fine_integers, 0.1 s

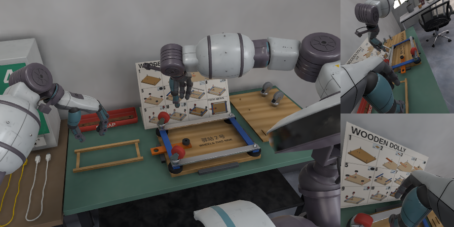R 825 80 183, 0 -1 -100, 78 -62 1, 47, tips 22 26 153, 30 92 154, 6 94 154. L 658 432 214, 0 0 -100, -34 94 -1, 42, tips 21 -27 153, 29 -90 155, 5 -89 155. Base. Camera -89 341 771, 80 -19 -57, -25 -97 -3
82541,8029,18313,28246,13597,-14,4662,2163,2568,15260,2993,9150,15403,630,9391,15377,65760,43223,21401,-5399,30937,-81,4242,2130,-2663,15317,2950,-8957,15501,545,-8934,15457,0,0,0

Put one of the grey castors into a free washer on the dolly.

82636,3431,18464,27489,15203,-12,4481,2127,2433,15288,2997,9134,15399,626,9386,15426,65778,43252,21374,-5401,30947,-65,4207,2113,-2703,15317,2947,-8933,15429,549,-8966,15455,12,13,1
